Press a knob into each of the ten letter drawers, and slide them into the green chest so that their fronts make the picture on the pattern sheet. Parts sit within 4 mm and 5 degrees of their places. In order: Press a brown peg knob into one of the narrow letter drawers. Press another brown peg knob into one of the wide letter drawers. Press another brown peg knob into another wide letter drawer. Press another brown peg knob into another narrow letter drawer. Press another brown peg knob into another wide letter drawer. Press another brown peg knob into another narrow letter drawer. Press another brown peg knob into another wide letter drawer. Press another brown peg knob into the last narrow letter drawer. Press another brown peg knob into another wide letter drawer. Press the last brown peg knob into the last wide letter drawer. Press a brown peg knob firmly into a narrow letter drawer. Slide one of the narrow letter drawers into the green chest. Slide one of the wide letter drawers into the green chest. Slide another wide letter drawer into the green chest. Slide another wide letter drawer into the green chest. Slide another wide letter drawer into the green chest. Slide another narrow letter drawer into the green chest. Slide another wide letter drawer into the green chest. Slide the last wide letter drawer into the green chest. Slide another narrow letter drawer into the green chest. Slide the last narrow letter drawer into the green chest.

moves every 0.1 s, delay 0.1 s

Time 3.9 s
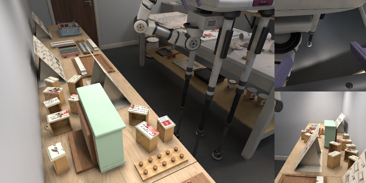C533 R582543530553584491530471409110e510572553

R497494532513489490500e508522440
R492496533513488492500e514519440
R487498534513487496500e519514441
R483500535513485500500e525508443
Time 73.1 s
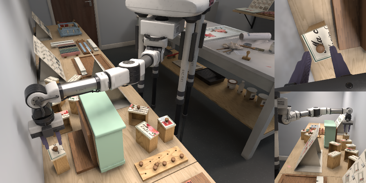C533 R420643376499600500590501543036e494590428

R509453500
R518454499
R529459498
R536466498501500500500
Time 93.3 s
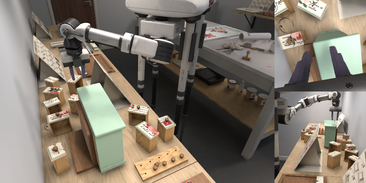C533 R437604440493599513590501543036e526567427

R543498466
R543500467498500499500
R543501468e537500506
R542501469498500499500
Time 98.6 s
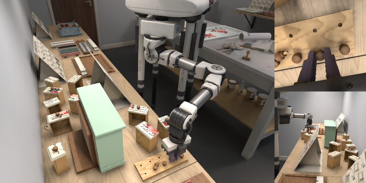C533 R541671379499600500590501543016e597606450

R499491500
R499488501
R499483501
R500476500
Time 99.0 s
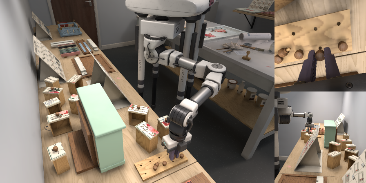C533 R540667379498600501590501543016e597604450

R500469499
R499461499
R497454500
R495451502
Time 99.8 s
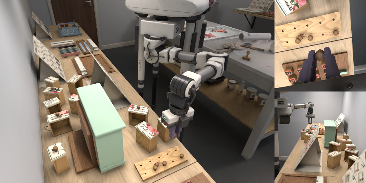C533 R537634380499600500590501543016e595588450

R471463516
R463470519
R458475521
R457480522
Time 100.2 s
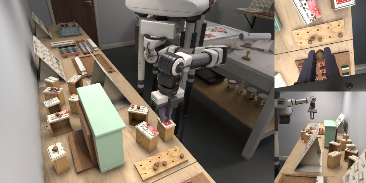C533 R528620386499600500590501543016e591579448

R458483522
R459485521
R459485520
R457485522
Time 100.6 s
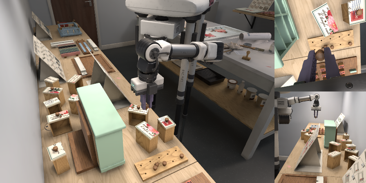C533 R509611396499600500590501543016e583573443

R456485526
R456488527
R456491526
R455494526
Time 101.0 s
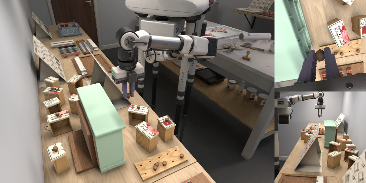C533 R493605405499600500590501543016e573567439

R454496527
R456496528
R458495530
R460495532e465501487
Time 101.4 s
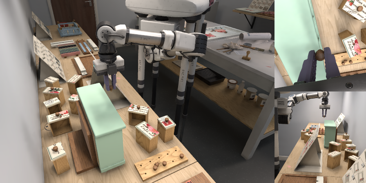C533 R475603416499600500590501543016e560563435

R460496533
R459498532
R458499531
R459500531e457503494
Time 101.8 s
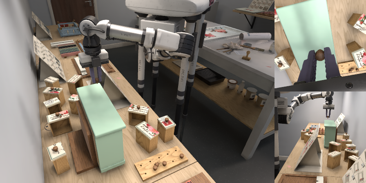C533 R456601431499600501590501543016e545561431

R461502530e456511492
R461502531
R461500532
R461499532
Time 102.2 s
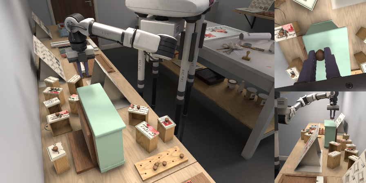C533 R439602443499600501590501543016e527563429

R460499531
R460502531
R460504532e453511508
R461505533
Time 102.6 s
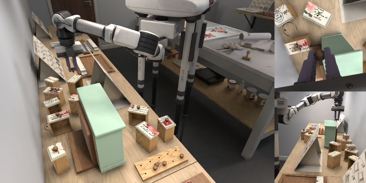C533 R423602457499600501590501543016e509560433

R461504533
R461503533
R462503535
R462504536
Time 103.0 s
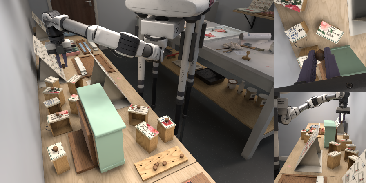C533 R407603470499600501590501543016e490563439

R463505537
R464507538
R464508538
R465507538
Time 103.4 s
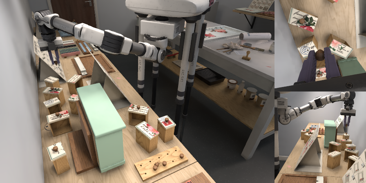C533 R394605484499600501590500543016e473564451

R467506538
R467505538
R466505539
R467507538
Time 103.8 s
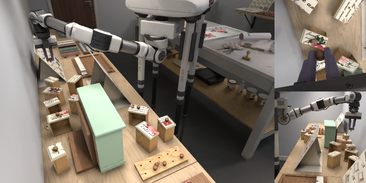C533 R380608500499600501590501543016e459567466

R470509536
R474512531
R477515526
R483520519
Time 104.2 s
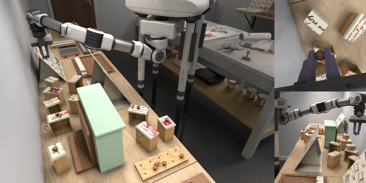C533 R366611517499600501590501543016e448572485

R489523512
R495520505
R498516503
R500511500
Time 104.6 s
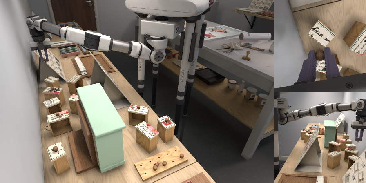C533 R361620522499600500590501543016e445577492

R500507500
R500503499
hold
hold
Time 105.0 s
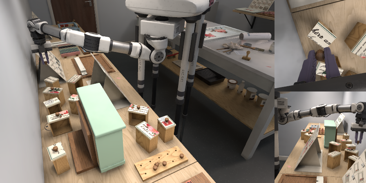C533 R361623522499600501590501543016e445578491

R500500500
Re500496502
Re502491503
Re503487504
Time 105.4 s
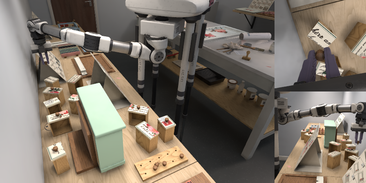C533 R361623522499600501590501543016e445578491

Re503485505
Re503485506
Re503486507
R500500500e503487508
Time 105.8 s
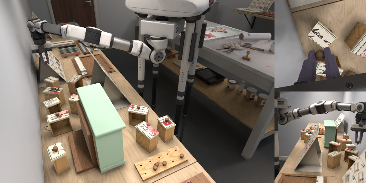C533 R361623522499600500590501543016e446572493

Re503489508
hold
hold
hold
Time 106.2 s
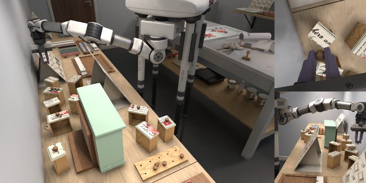C533 R361623523499600501590501543016e447568496

R500503500
R500507500
R501513500e498507492
R502519500
R503526501
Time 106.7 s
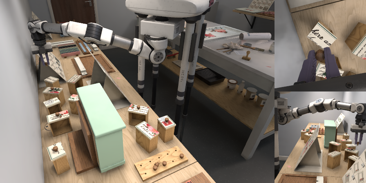C533 R361626523499600501590501543016e447569495

R503529502
R503528501
R502524499
R501519499
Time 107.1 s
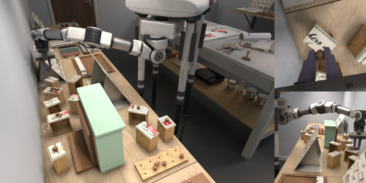C533 R362636523499600500590501543016e447572491

R501515499
R500510500
R500506500
R500502500
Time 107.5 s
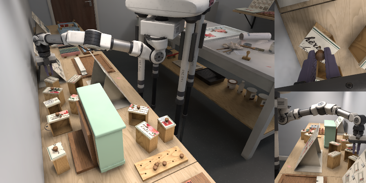C533 R362643523499600501590501543016e446575489

hold
hold
R500502499
R500504499
R500507498
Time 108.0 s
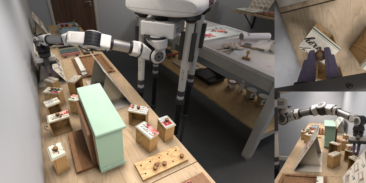C533 R362644522499600501590501543016e446575489

R500508498
R500507498
R500504499
hold
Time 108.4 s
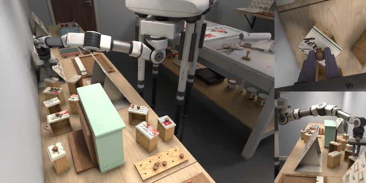C533 R362647522499600501590501543016e446576488

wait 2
R500501500
R500501501
R500502501
R500503501
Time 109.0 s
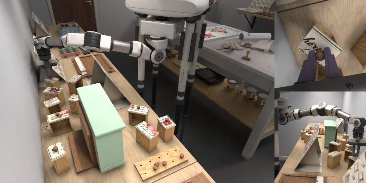C533 R362648522499600501590501543016e446577488

R500504500
R500504500
R499503500
R499503500
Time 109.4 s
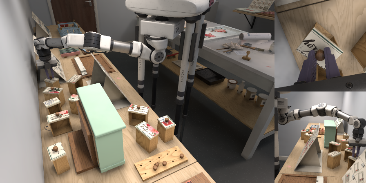C533 R362649522499600501590501543016e446577488

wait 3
R500501500
R500502500
R500503500
R499504500
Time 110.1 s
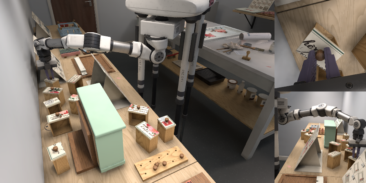C533 R362650522498600501590501543016e445578489

R499505500
R499506500
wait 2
R500503500
R500500500500500500520
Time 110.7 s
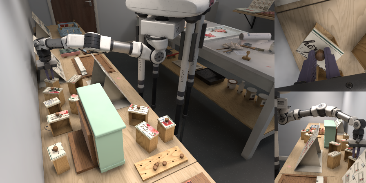C533 R362650522499600501590501543016e445578489

R500499500
hold
hold
hold
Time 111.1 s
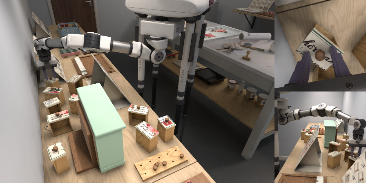C533 R362650522499600501590501543036e445578489

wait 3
R500496500
R500492501
R500483501
R501475500
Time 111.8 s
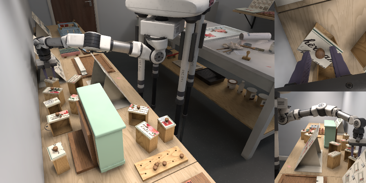C533 R362648522499600501590501543036e446577489

R501464500
R502457499
R504452495
R508453489e508483492
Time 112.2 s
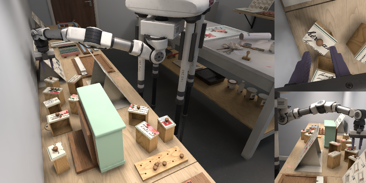C533 R363632522498600501590501543036e447572490

R515458480e512487477
R523465473e516491464
R529475467e521496455
R532482464e523499452
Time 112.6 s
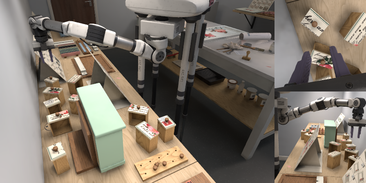C533 R370616513498600500590501543036e452566481

R533486461e526500454
R533486460
R535488462e531498461
R537489463e531502461
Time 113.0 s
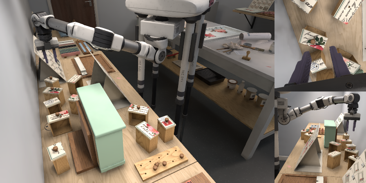C533 R381610499498600500590502543036e464564462

R537492463
R537493463
R537494464
R538495465
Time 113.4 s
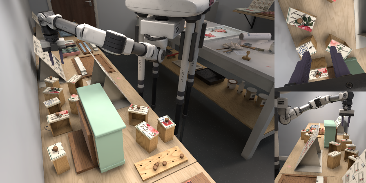C533 R398606482498600500590502543036e478564447

R539497466
R539498467
R540498468
R540498468
